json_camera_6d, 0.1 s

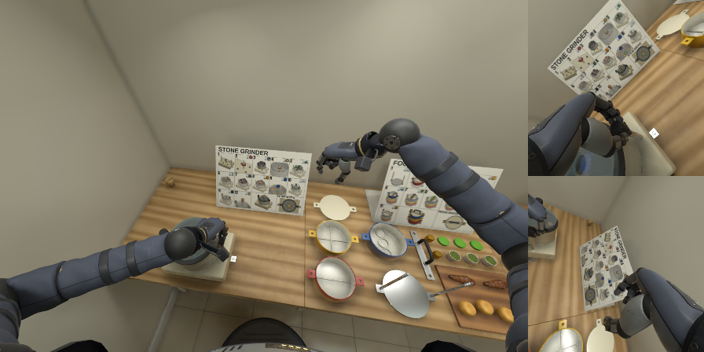R 200 -3 606, 0 66 75, -71 -53 47, 27, tips 14 18 124, 15 75 126, 6 44 74, -10 40 66, -22 39 60. L -152 221 678, 0 66 75, -32 71 -63, 18, tips 19 -29 124, 23 -62 125, 6 -62 125, -10 -43 56, -22 -41 51. Base. Head 0 49. Camera 829, 0 -66 -75
{"right": {"position": [0.200, -0.003, 0.606], "rotation": [-0.703, 0.534, -0.469, -0.711, -0.526, 0.467], "gripper": 0.027, "thumb": [0.014, 0.018, 0.124], "index": [0.015, 0.075, 0.126], "middle": [0.006, 0.044, 0.074], "ring": [-0.010, 0.040, 0.066], "little": [-0.022, 0.039, 0.060]}, "left": {"position": [-0.152, 0.221, 0.678], "rotation": [0.947, 0.240, -0.214, -0.322, 0.708, -0.629], "gripper": 0.018, "thumb": [0.019, -0.029, 0.124], "index": [0.023, -0.062, 0.125], "middle": [0.006, -0.062, 0.125], "ring": [-0.010, -0.043, 0.056], "little": [-0.022, -0.041, 0.051]}, "base": [0.000, 0.000, 0.000], "head": [0.001, 0.849]}

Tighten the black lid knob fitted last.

{"right": {"position": [0.200, -0.003, 0.606], "rotation": [-0.703, 0.534, -0.469, -0.711, -0.526, 0.467], "gripper": 0.027, "thumb": [0.014, 0.017, 0.124], "index": [0.015, 0.075, 0.126], "middle": [0.006, 0.044, 0.074], "ring": [-0.010, 0.040, 0.065], "little": [-0.022, 0.040, 0.059]}, "left": {"position": [-0.152, 0.221, 0.678], "rotation": [0.942, 0.251, -0.223, -0.336, 0.704, -0.626], "gripper": 0.003, "thumb": [0.013, -0.060, 0.111], "index": [0.021, -0.046, 0.119], "middle": [0.006, -0.048, 0.119], "ring": [-0.010, -0.043, 0.055], "little": [-0.021, -0.041, 0.052]}, "base": [0.000, 0.000, 0.000], "head": [-0.001, 0.848]}
